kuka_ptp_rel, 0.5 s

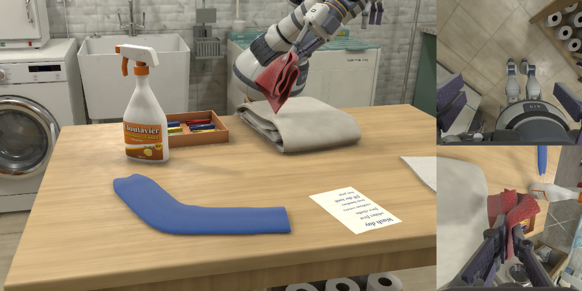R joints 155 -8 -75 78 7 -72 -23, 296 -573 1060, -41 -55 -72, -43 -58 69, 8. L joints 156 31 97 103 -45 -108 82, 287 102 1062, 0 0 -100, 0 -100 0, 120. Torso joints 379. Camera 773 -1603 1296, -52 76 -39, 83 56 0

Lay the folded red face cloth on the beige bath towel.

R: PTP_REL {A1 3.20, A2 -2.28, A3 5.19, A4 7.53, A5 5.76, A6 1.24, A7 0.42}
R: GRIP(5.0)
L: PTP_REL {A1 0.06, A2 -0.17, A3 -0.01, A4 -0.05, A5 0.04, A6 0.03, A7 0.10}
